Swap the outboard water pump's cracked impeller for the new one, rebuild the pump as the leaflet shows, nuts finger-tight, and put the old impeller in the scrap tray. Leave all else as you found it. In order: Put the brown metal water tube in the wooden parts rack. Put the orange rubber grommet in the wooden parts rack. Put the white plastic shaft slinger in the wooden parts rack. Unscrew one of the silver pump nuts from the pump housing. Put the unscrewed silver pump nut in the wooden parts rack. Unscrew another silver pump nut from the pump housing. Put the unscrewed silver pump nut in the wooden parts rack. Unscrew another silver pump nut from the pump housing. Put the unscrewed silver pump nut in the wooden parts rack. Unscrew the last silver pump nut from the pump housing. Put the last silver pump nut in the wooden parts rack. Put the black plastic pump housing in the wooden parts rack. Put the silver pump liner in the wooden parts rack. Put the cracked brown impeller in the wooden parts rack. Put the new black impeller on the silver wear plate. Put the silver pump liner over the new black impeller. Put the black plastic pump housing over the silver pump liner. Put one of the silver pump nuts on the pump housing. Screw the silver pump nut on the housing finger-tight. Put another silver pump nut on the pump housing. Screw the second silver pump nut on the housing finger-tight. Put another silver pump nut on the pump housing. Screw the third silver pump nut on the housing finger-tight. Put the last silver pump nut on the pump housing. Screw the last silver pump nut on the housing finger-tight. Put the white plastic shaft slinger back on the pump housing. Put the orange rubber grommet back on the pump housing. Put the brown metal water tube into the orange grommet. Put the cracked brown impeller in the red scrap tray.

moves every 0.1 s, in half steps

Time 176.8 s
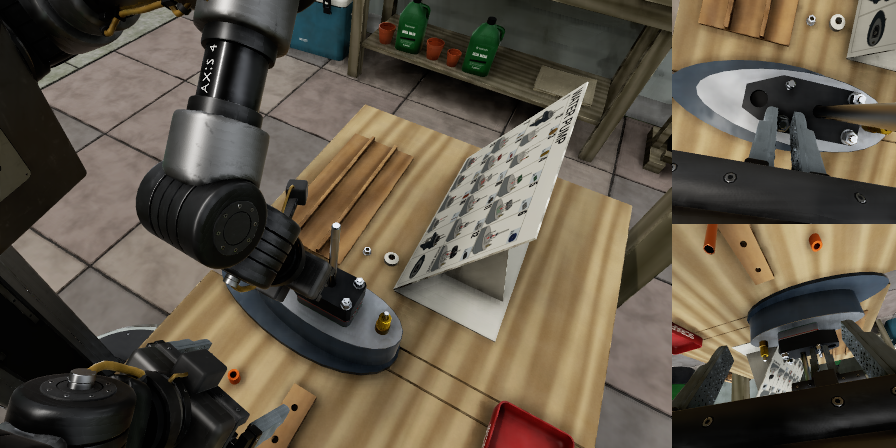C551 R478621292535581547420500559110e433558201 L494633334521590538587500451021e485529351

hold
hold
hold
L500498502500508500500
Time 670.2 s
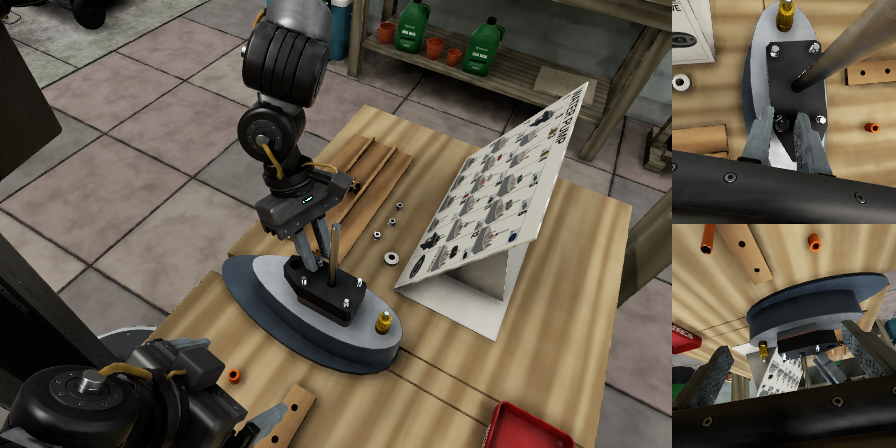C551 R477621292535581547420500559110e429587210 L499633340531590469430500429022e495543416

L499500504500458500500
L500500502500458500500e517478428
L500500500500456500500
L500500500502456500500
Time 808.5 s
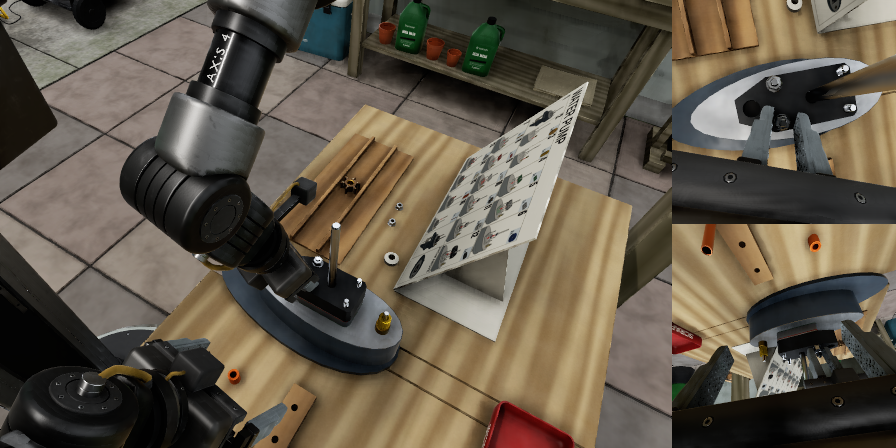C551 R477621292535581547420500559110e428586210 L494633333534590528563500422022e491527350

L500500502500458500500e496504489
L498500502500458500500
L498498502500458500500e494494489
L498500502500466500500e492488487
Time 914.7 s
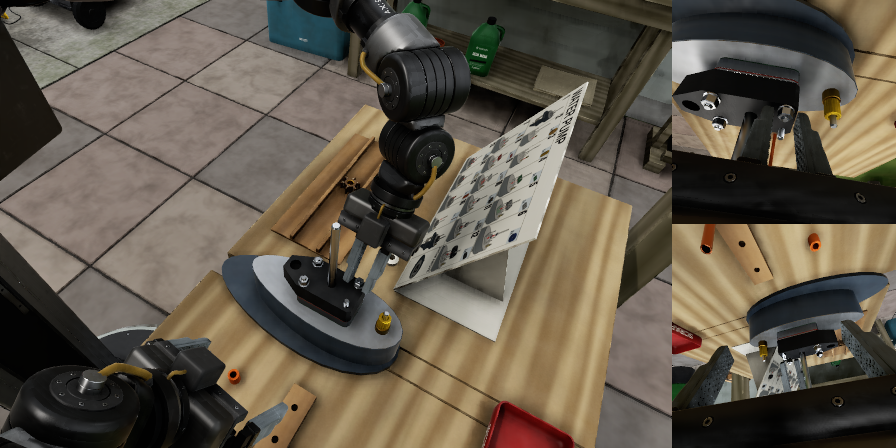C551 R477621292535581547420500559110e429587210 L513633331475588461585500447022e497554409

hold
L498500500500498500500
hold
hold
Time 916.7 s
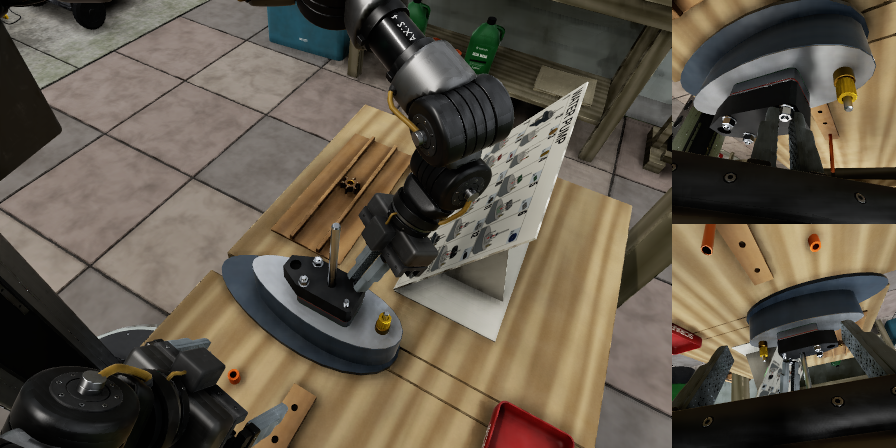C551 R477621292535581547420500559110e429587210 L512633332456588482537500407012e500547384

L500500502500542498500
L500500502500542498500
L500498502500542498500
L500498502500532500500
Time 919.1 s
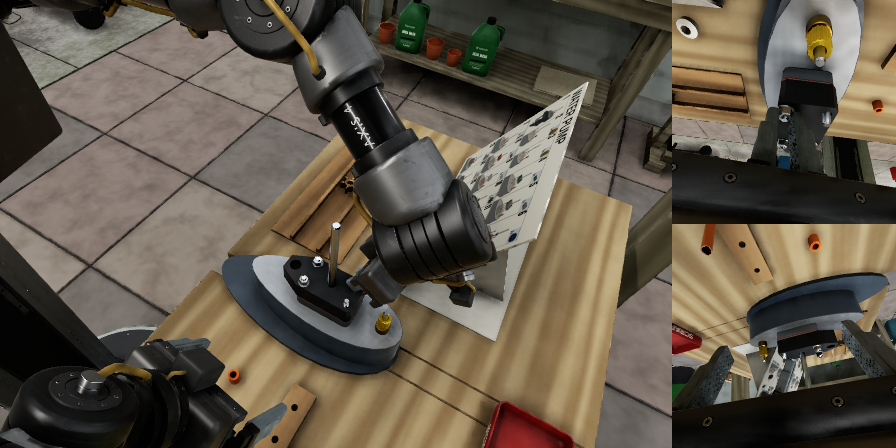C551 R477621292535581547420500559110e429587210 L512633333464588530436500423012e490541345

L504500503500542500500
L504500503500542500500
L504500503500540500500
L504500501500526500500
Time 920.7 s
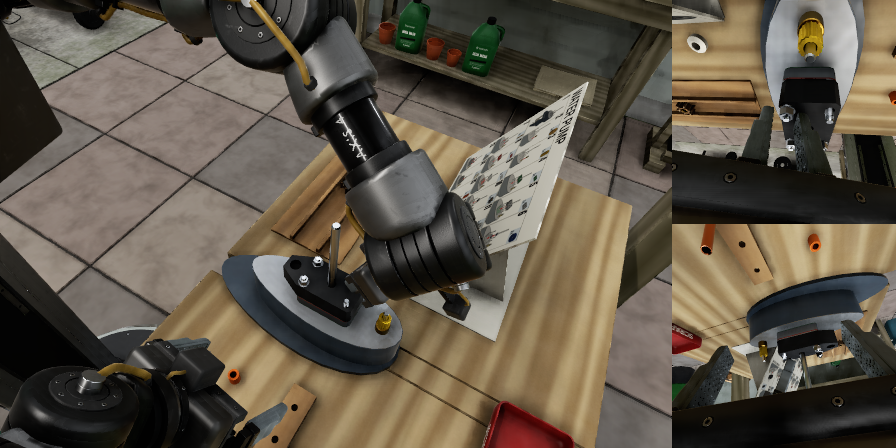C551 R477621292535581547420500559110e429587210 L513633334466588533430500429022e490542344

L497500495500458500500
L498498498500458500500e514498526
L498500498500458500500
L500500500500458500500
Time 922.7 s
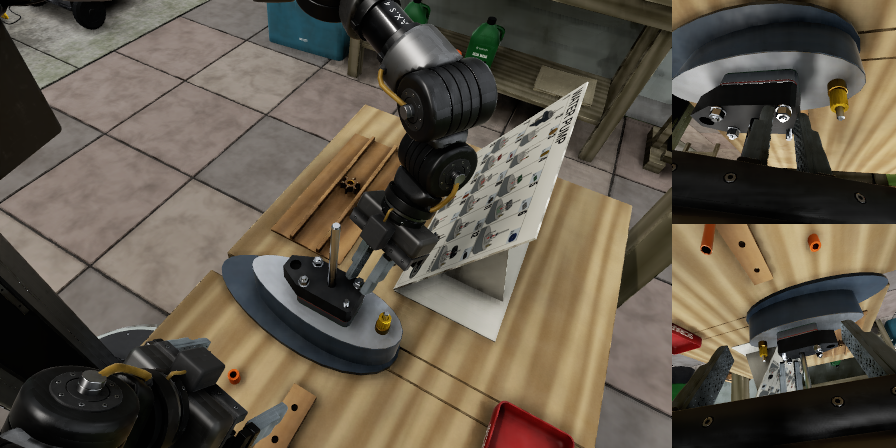C551 R477621292535581547420500559110e429587210 L513633331465589469566500425022e499551398

L500498498500458502500
L500498498500458502500
L498500500500460500500
L500500500498474500500
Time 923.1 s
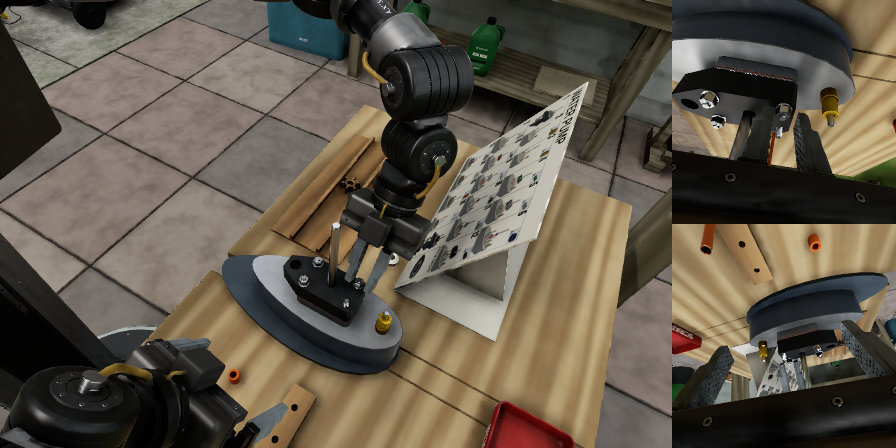C551 R477621292535581547420500559110e429587210 L513633331475588460585500447022e497555409

hold
hold
hold
hold
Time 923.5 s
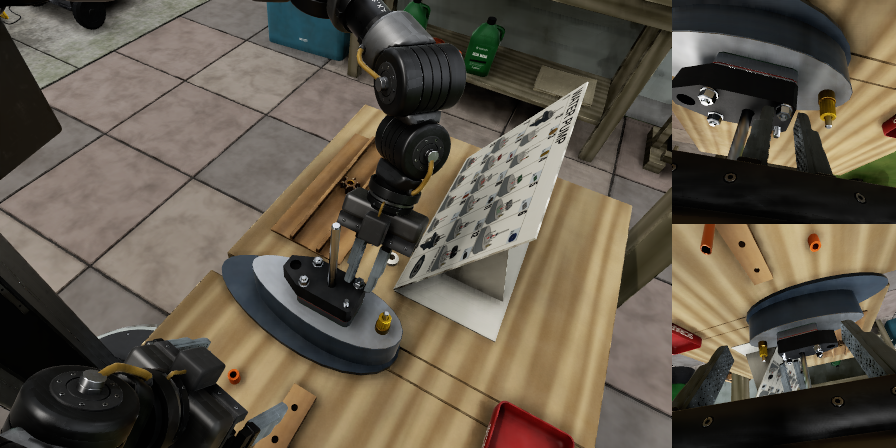C551 R477621292535581547420500559110e429587210 L513633331477588459587500451022e497556410

hold
hold
L498500500
hold
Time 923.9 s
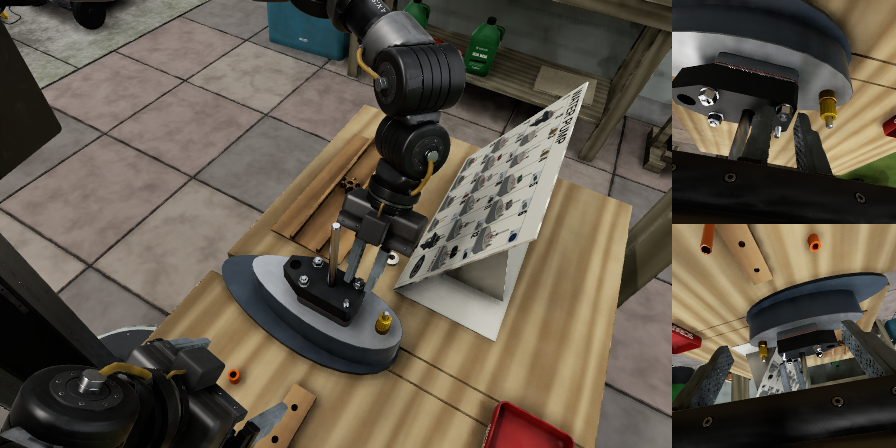C551 R477621292535581547420500559110e429587210 L513633331477588459587500451022e497556410

hold
hold
L500500502502500500478
hold
hold
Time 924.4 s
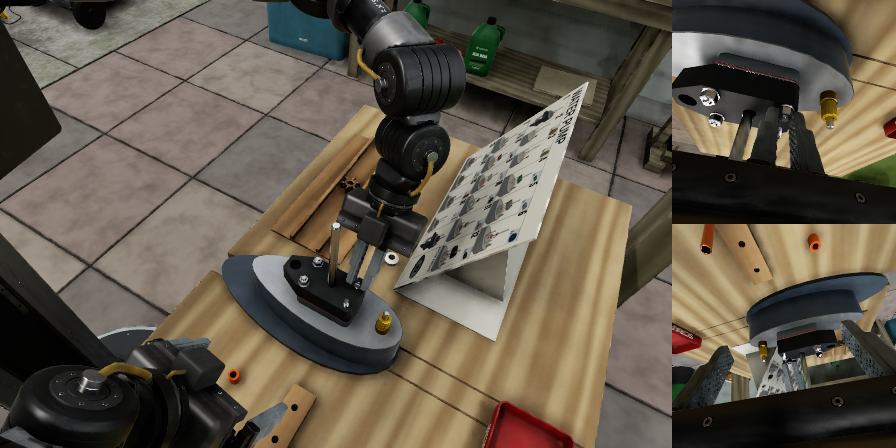C551 R477621292535581547420500559110e429587210 L513633331476588459587501451012e497556410

hold
L500500498500508500500
L500500500498522500500
L500500500498532498500
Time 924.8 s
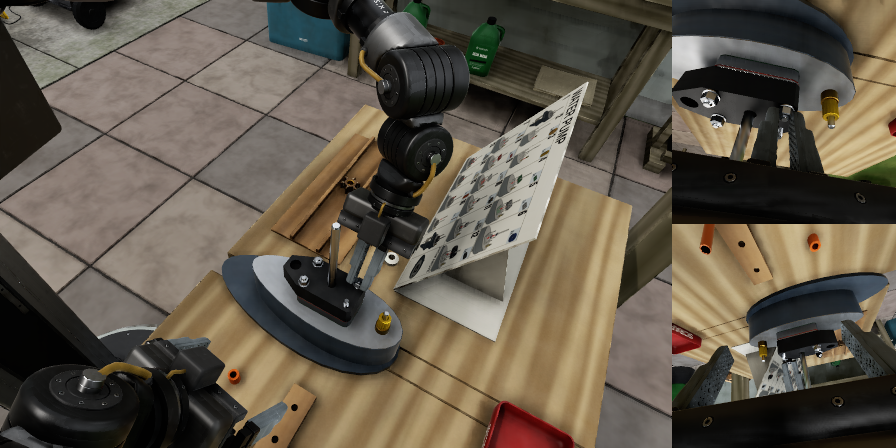C551 R477621292535581547420500559110e429587210 L513633332474588461584500445012e497555408

L498500500500536498500
L498502500500538498500
L498502500500538500500
L498502500500538500500
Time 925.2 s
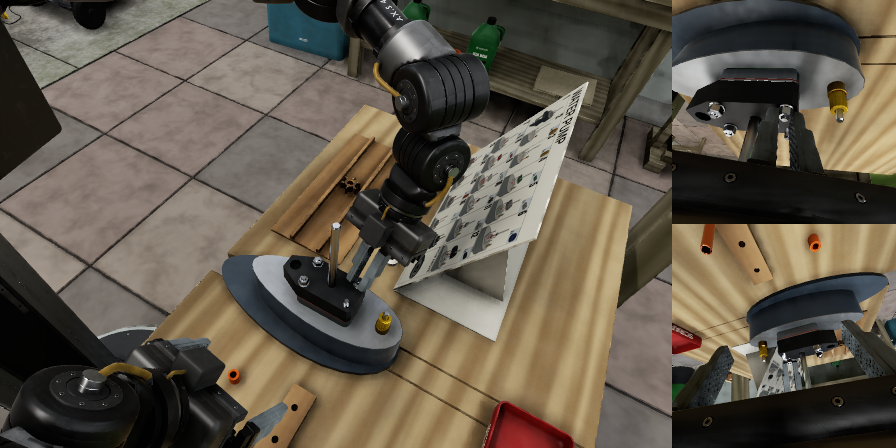C551 R477621292535581547420500559110e429587210 L513633332465588468567500426012e499552399

L498502500500538498500
L500502500500530498500
L500502500500518500500
hold
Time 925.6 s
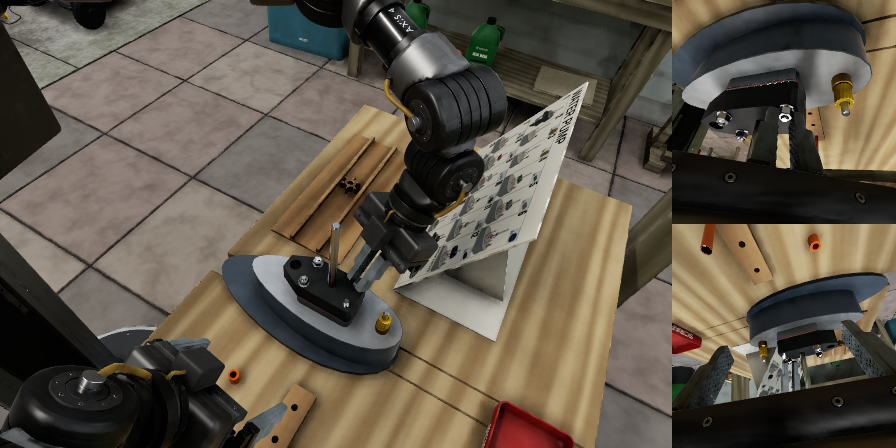C551 R477621292535581547420500559110e429587210 L512633332459588476552501414012e500549391

hold
hold
L500502500500510498500
L500502500500518498500
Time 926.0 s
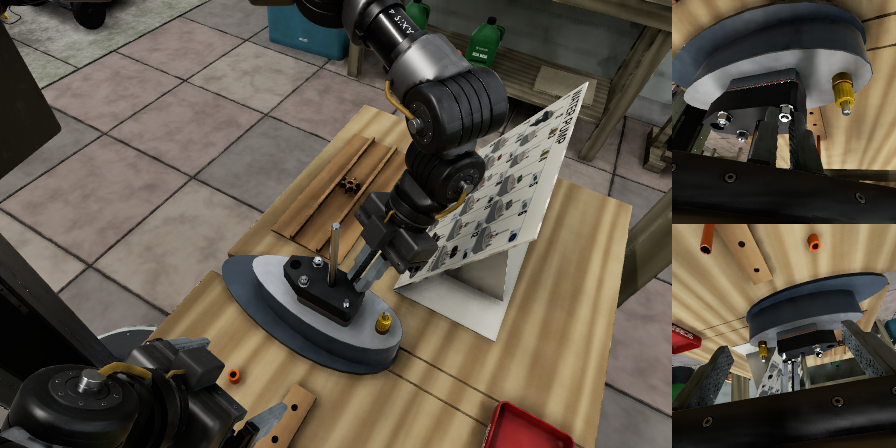C551 R477621292535581547420500559110e429587210 L512633332459588477550500413012e500549390

L500502500500516500500
Le500488486
hold
hold
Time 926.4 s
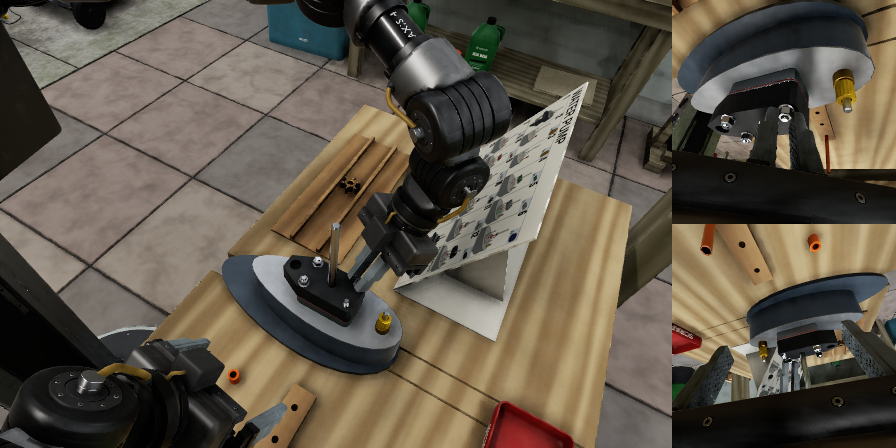C551 R477621292535581547420500559110e429587210 L512633332457588480544500410013e500547387

hold
L500502500500502500514
L500502500500502500510
hold
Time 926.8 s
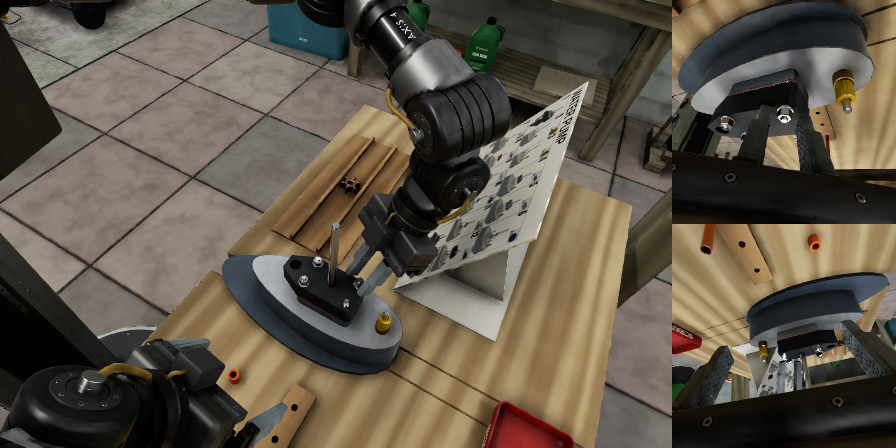C551 R477621292535581547420500559110e429587210 L512633332457588480543500410026e500547387

hold
L500498500
hold
hold
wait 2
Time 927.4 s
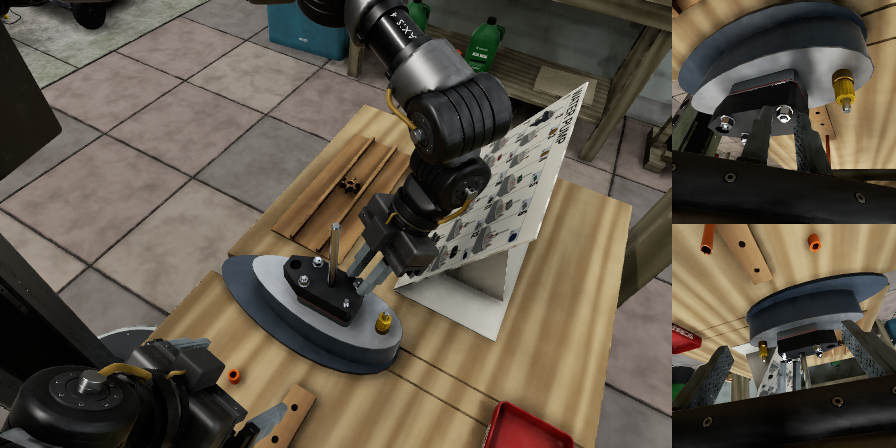C551 R477621292535581547420500559110e429587210 L513633332457588480543500410023e500547386

hold
L502484502
L503468505
L509458520
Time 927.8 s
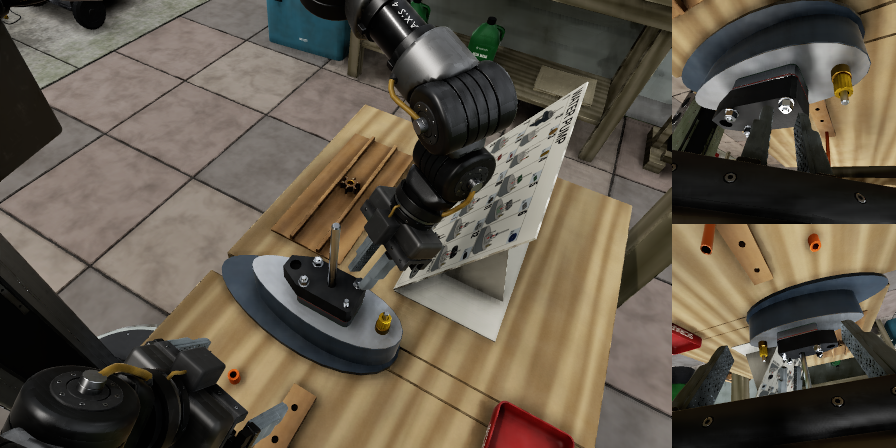C551 R477621292535581547420500559110e429587210 L513629333457588480543500410023e500545387

L515460537500498498500e497460530
L518470553502490498500
L517482561505480497500
L517492561507470495500
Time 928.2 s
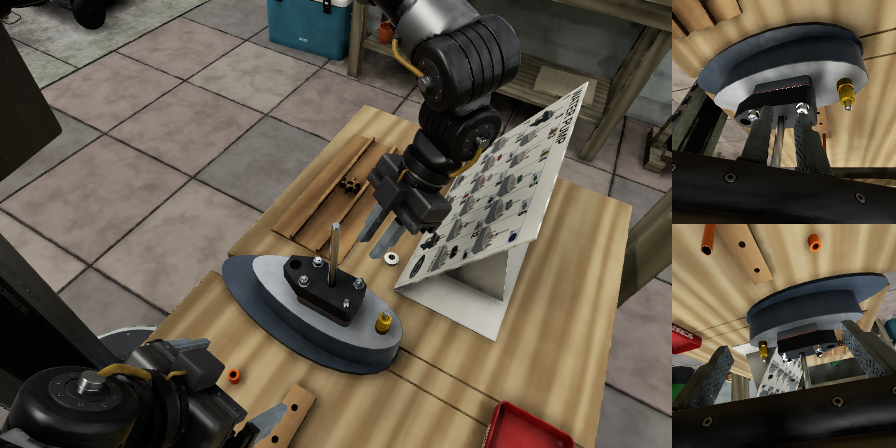C551 R477621292535581547420500559110e429587210 L517624343461590478551501414023e499539396

L519498558507464493500
L520502554507462493500
L522506554507462495500
L522510552505462495500
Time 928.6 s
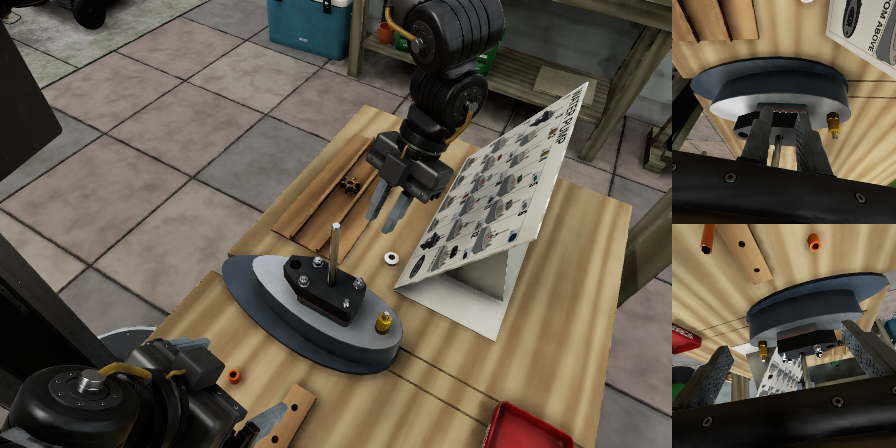C551 R477621292535581547420500559110e429587210 L521624354472592473572502431023e497540411

L520514552505462495500
L518516553503460496500
L520518552503460496500
L521518550501460496500
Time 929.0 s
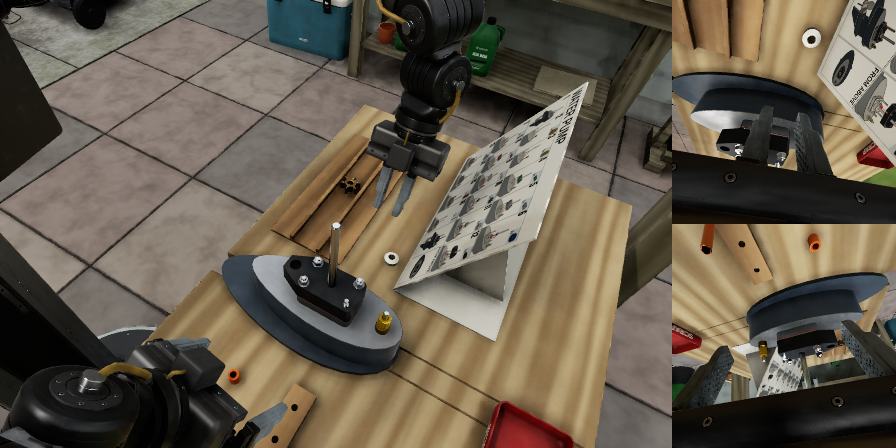C551 R477621292535581547420500559110e429587210 L526628365483593469589501454023e493544423

L521518550501462496500
L521520550498462498500
L521522548496462497500
L521522548496460497500
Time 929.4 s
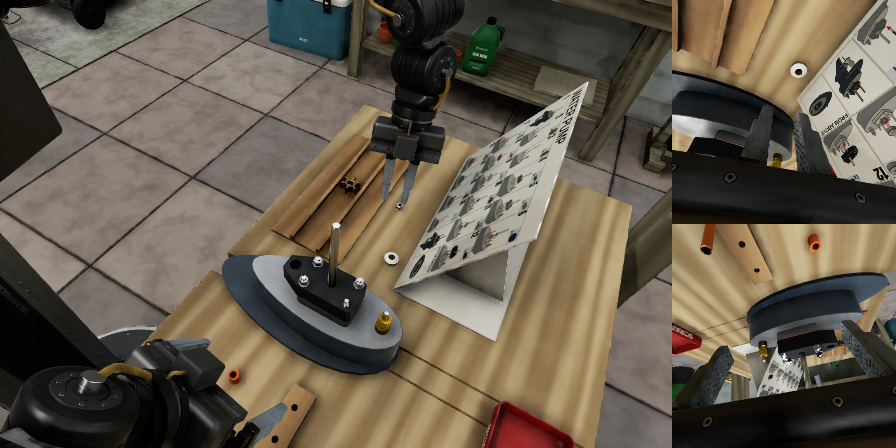C551 R477621292535581547420500559110e429587210 L530632375493593464598499479023e488548434

L519520547496460497500
L519518549494460499500
L519516549492462499500
L519518549492462499500
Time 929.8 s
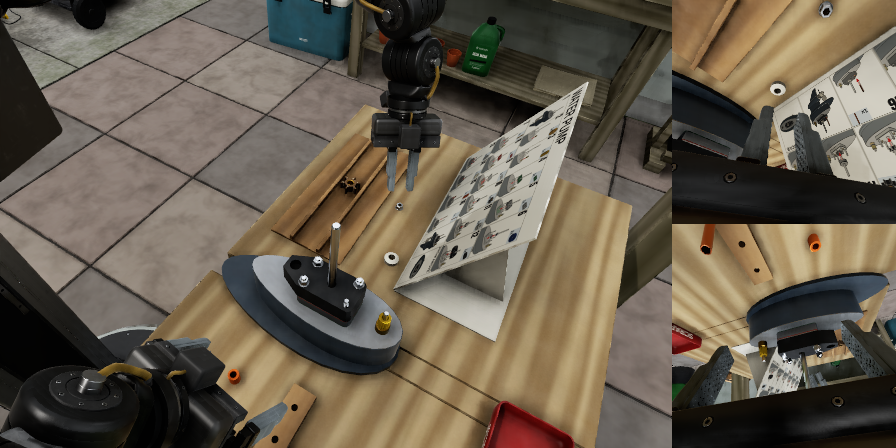C551 R477621292535581547420500559110e429587210 L534636385504592460600498507023e482552443

L519522549492462499500
L519528549490462500500
L519534545488464500500
L516548541492474501500
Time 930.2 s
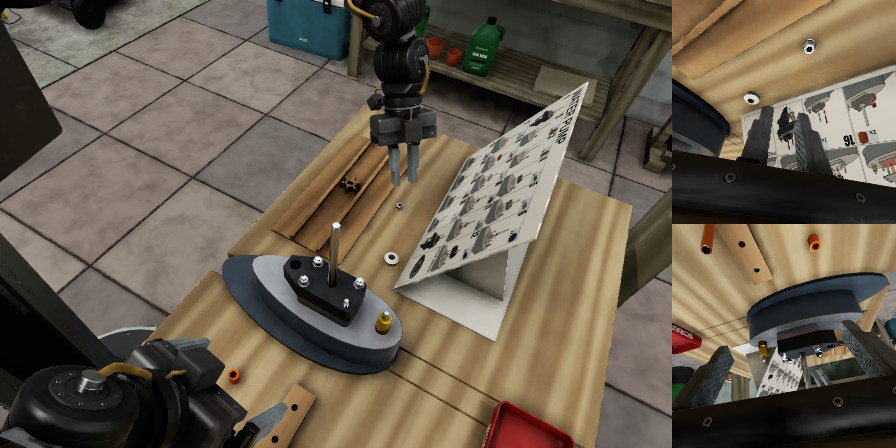C551 R477621292535581547420500559110e429587210 L538642394515589456595500532023e476556449

L513560534496488499500e496522499
L509568522
L504570511
L501562506
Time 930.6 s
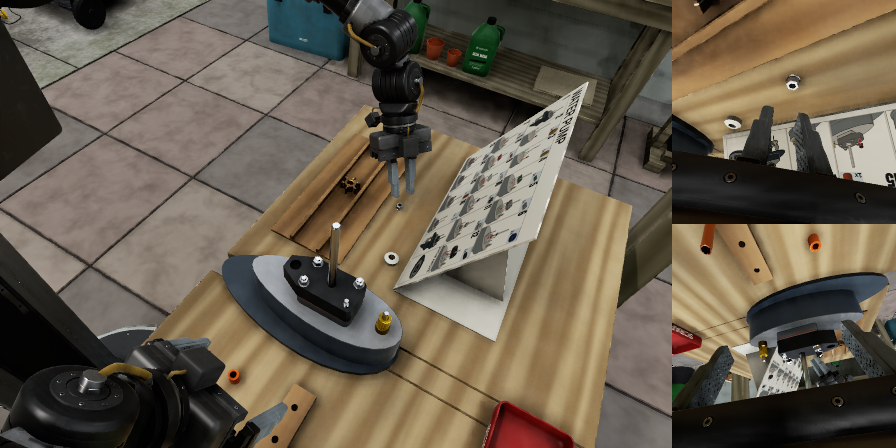C551 R477621292535581547420500559110e429587210 L540656398516588456594501535023e476562448

L501546506
L499524504
hold
hold
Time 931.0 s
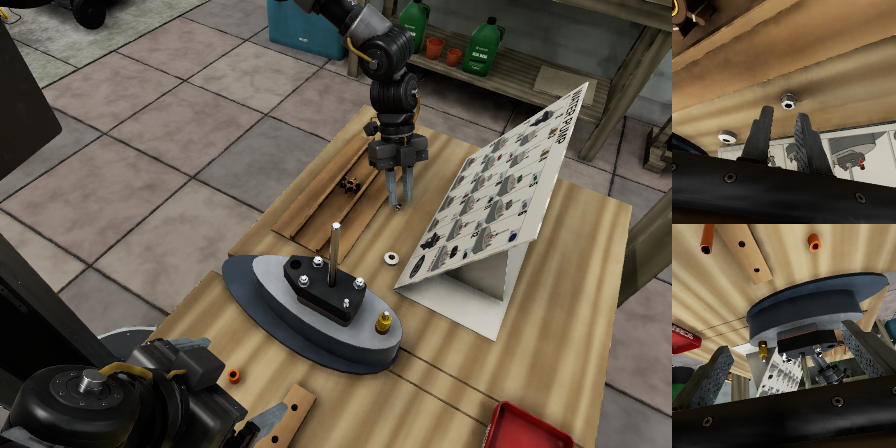C551 R477621292535581547420500559110e429587210 L540660399516588456594500535023e477565446

hold
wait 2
L504510499
L507522497
L505524497
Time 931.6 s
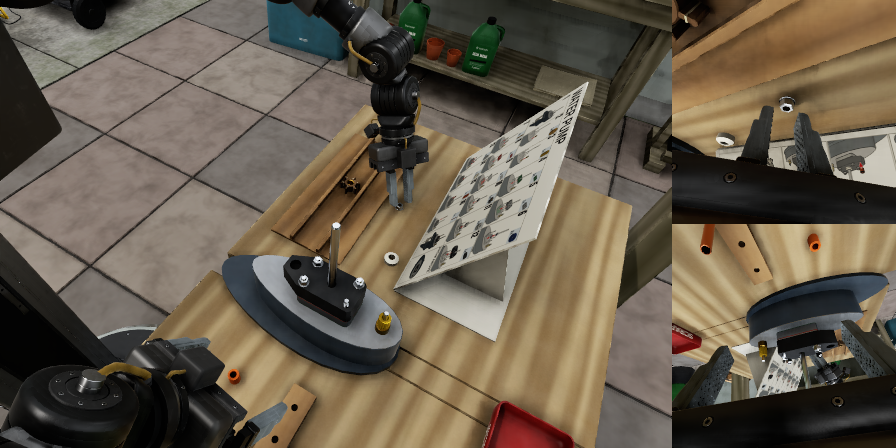C551 R477621292535581547420500559110e429587210 L540663399516588456594500535023e478567445

L502518500
L500510502
hold
hold
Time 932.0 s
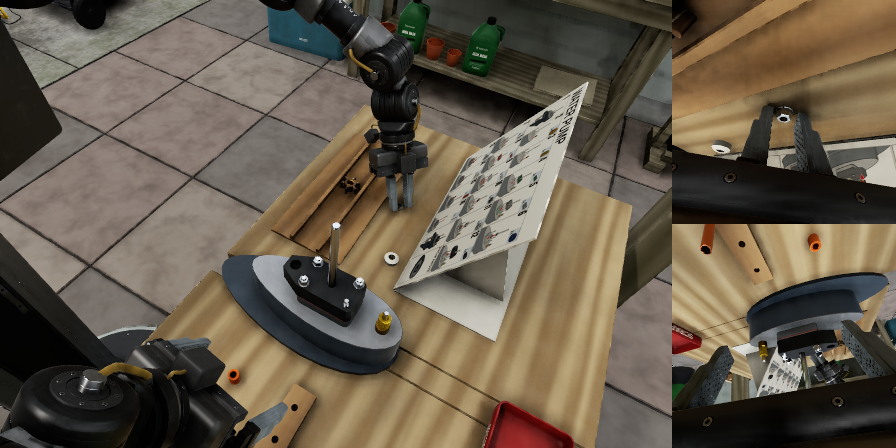C551 R477621292535581547420500559110e429587210 L541665399516588456594500535023e478568443

hold
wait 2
L498498498
L499496496500498500477
hold
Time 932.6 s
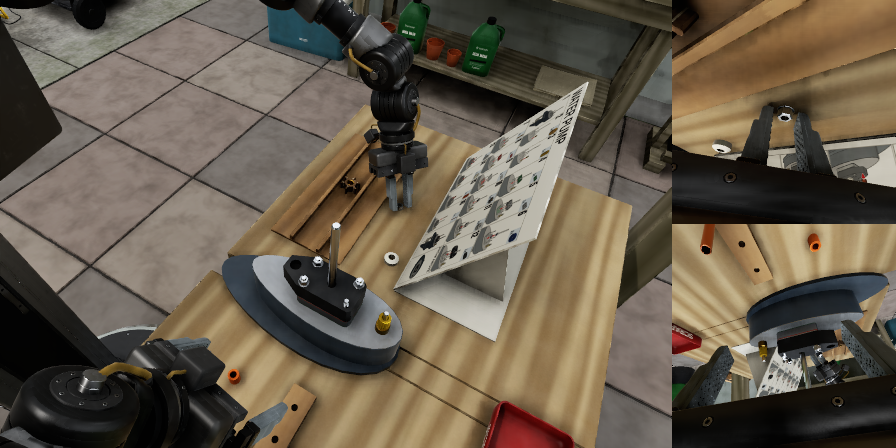C551 R477621292535581547420500559110e429587210 L541665398516588456594500535023e478568444

L498498498500500500500
hold
hold
hold
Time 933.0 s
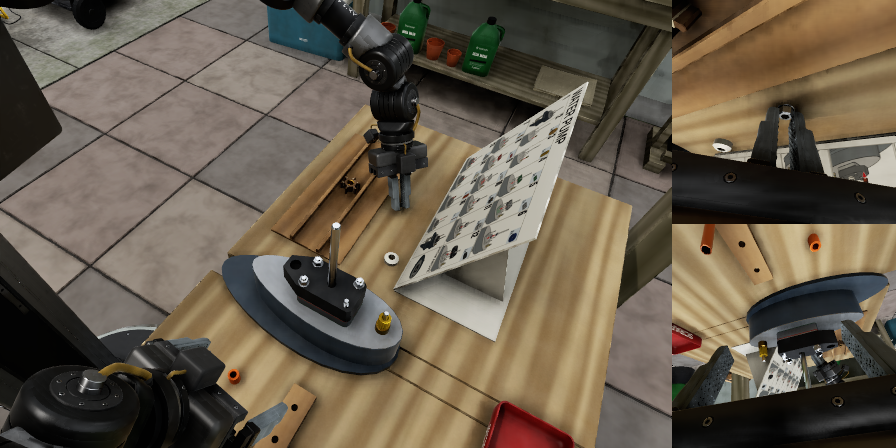C551 R477621292535581547420500559110e429587210 L540665398516588456594500535012e478568444

L500482500
L500462498
L498442498
L495432493
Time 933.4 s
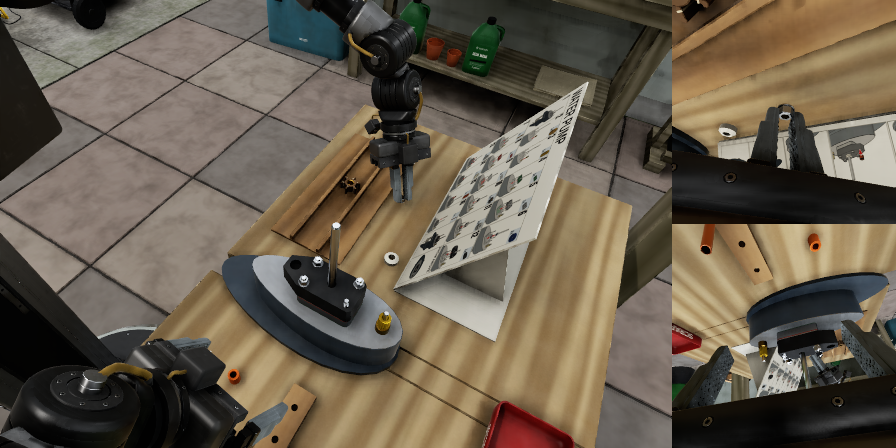C551 R477621292535581547420500559110e429587210 L540656398517588456594500535012e477565446

L491424478
L489426464e496460512
L485436451502504500500
L482450445504510501500
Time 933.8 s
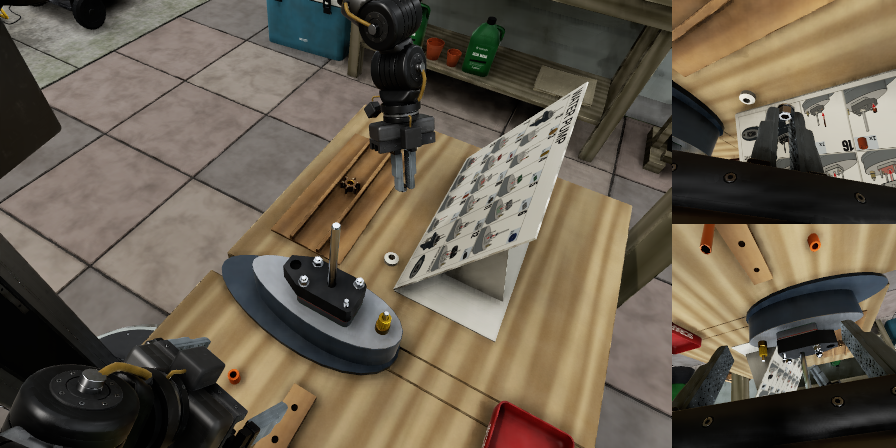C551 R477621292535581547420500559110e429587210 L537642390516589457594499534012e476557449

L482464449508522499500
L484470457510532498500
L485476463512538498500
L483480463512538500500
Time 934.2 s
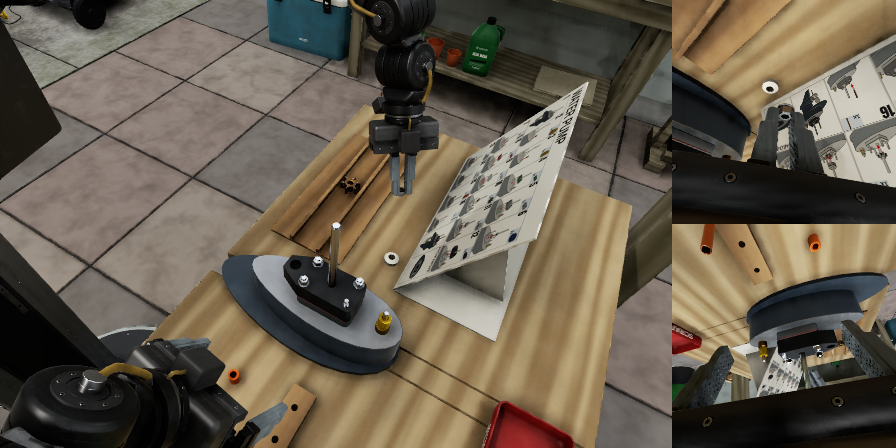C551 R477621292535581547420500559110e429587210 L534637382508591460599496512012e480553445

L484478461512538500500
L484476459510540500500
L484474459510540500500
L484474461510540502500
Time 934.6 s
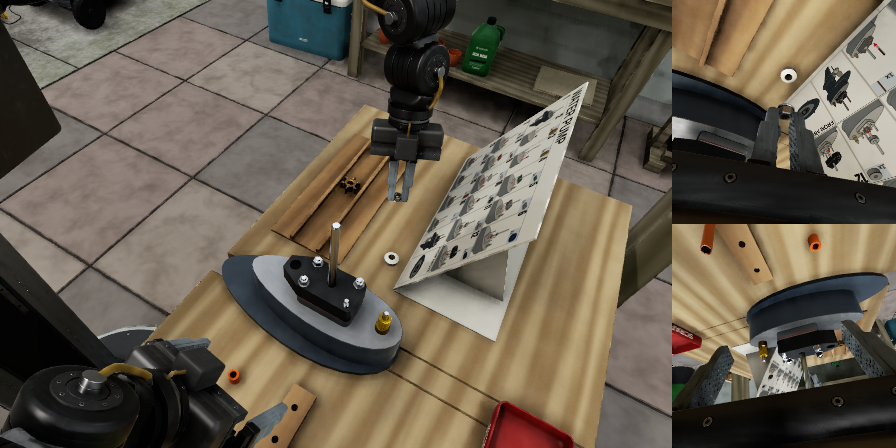C551 R477621292535581547420500559110e429587210 L531632374499594466599496484012e486550436

L481474463508540501500
L481474463506540503500e525470453
L481476465506540503500
L485476465506538503500
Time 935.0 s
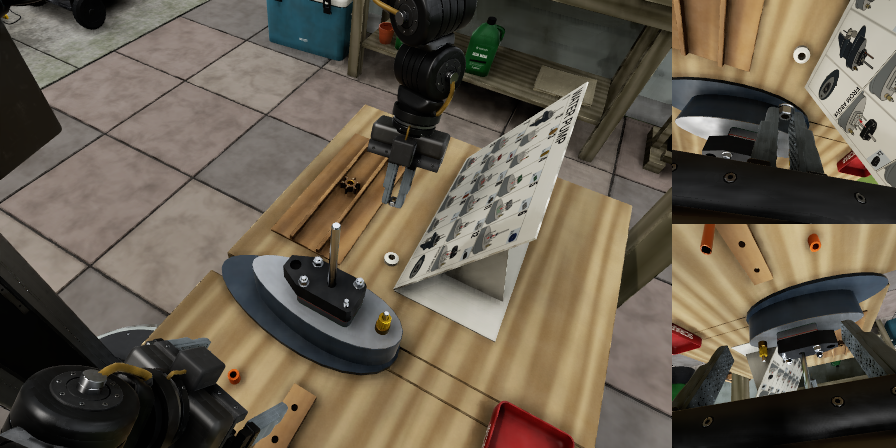C551 R477621292535581547420500559110e429587210 L527627367489595473590498457012e491544427

L487478464503540505500
L487480464501540504500
L486482461501540504500
L484486459501540504500e518466436
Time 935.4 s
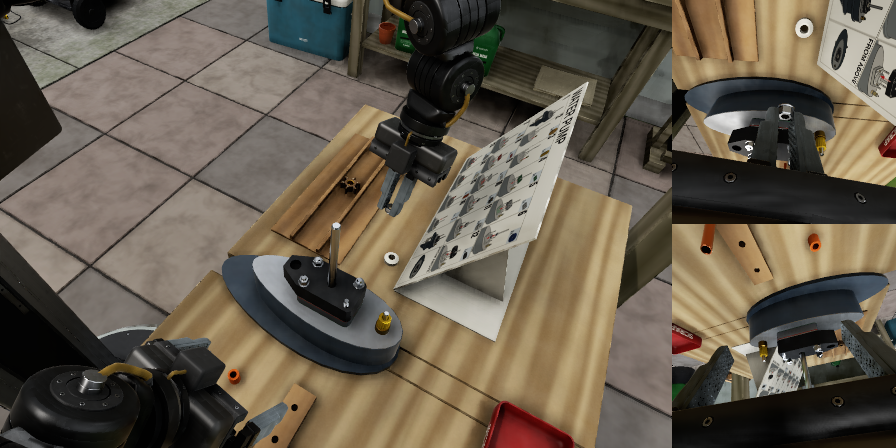C551 R477621292535581547420500559110e429587210 L524623359479595478575502434012e495540416

L485488455501538506500
L485490453499538506500
L485498453497540508500
L485504455497540508500
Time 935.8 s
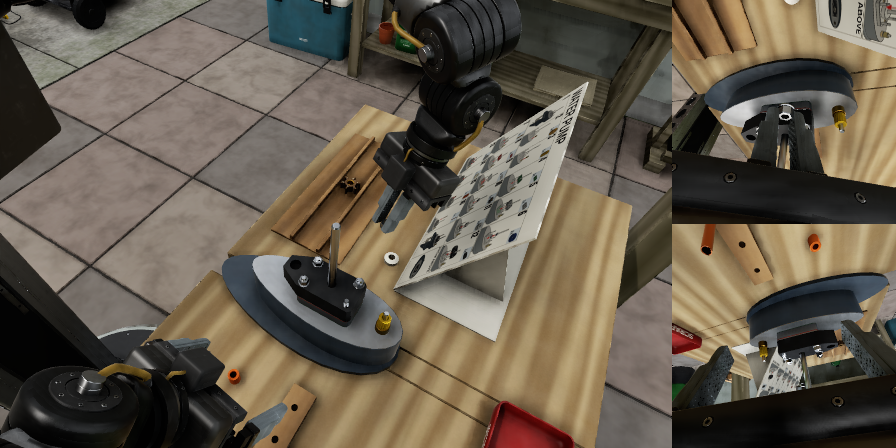C551 R477621292535581547420500559110e429587210 L521622350469594485553504415012e498535401

L484508457497538510500
L484508457495538509500
L484506457493538509500
L484506459493538509500
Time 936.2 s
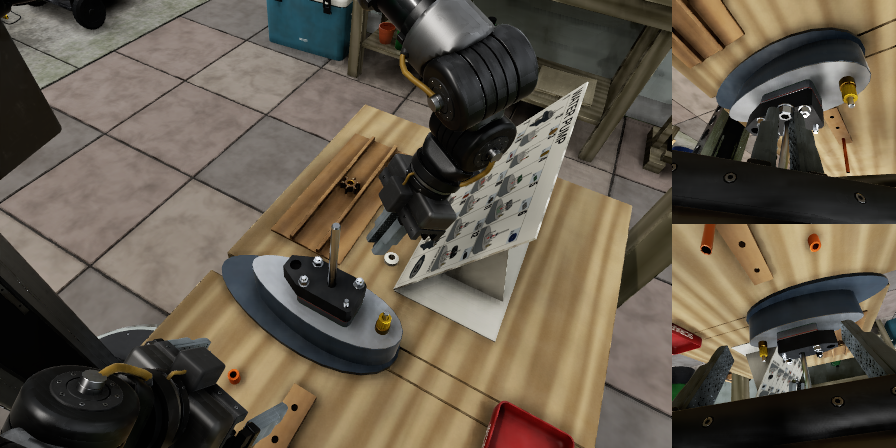C551 R477621292535581547420500559110e429587210 L518623341460591491528503404012e499536385

L486506461492536511500
L488506462493532509500
L484506461495524505500
L476508460498514502500
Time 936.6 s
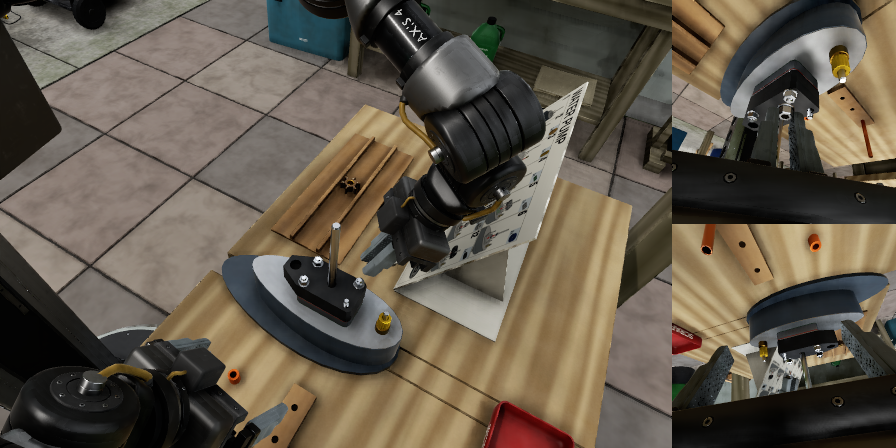C551 R477621292535581547420500559110e429587210 L515625333453588496508500400012e498537370

L472508459500508500500
L472510461500508500500
L473514465500508500500
L472520469500508500500
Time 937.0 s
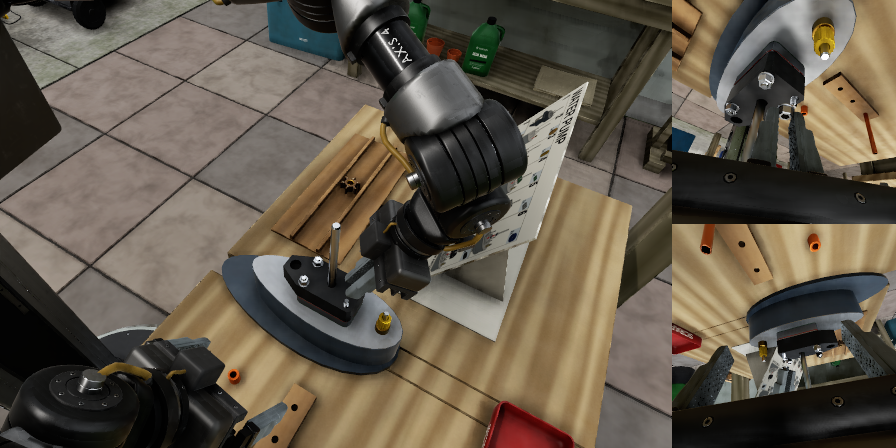C551 R477621292535581547420500559110e429587210 L509627325453588499502500400012e497539365

L480514483
L493506495
hold
hold
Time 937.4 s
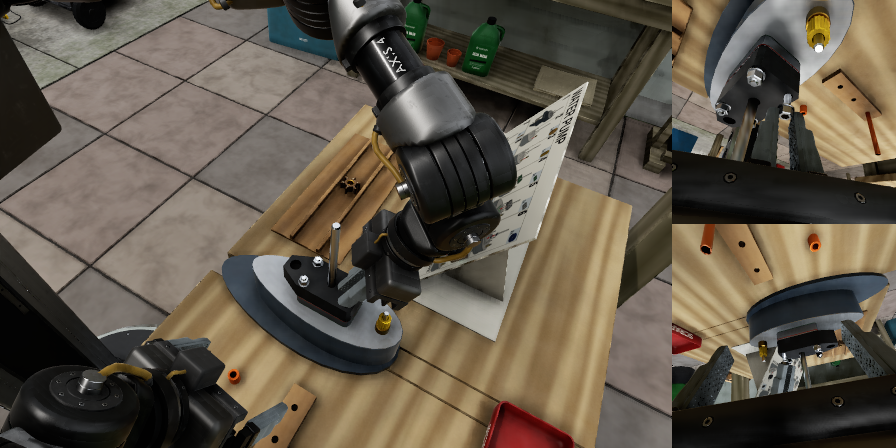C551 R477621292535581547420500559110e429587210 L507629324453588499501500400012e497540364

hold
L500500500
L498502502
L498504502
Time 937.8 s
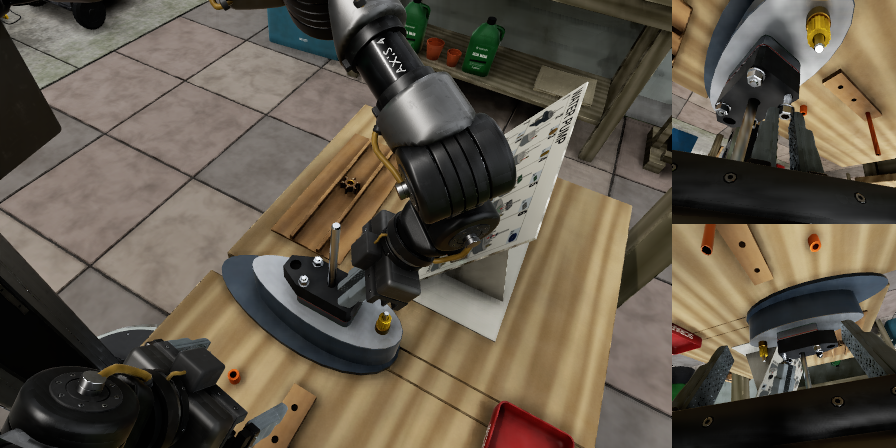C551 R477621292535581547420500559110e429587210 L507629324453588500501500400012e497540364

L500506502
hold
L500504500
L498504500
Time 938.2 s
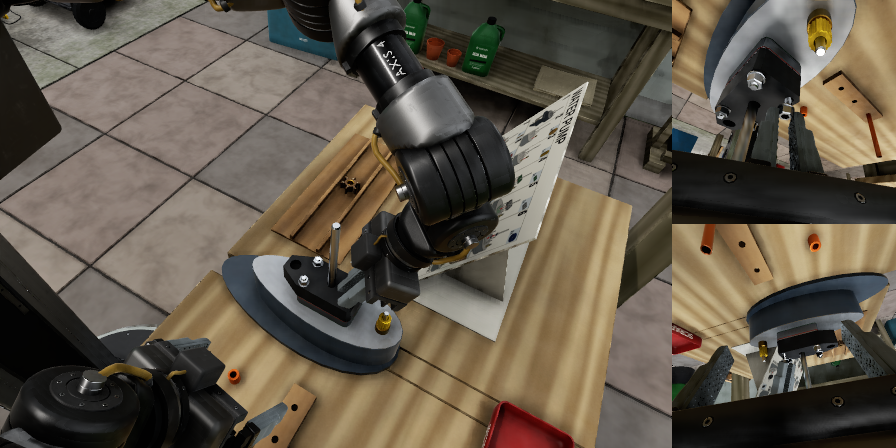C551 R477621292535581547420500559110e429587210 L507630324453588500501500400012e497541364

L498504500
hold
hold
L502504500
L502508500
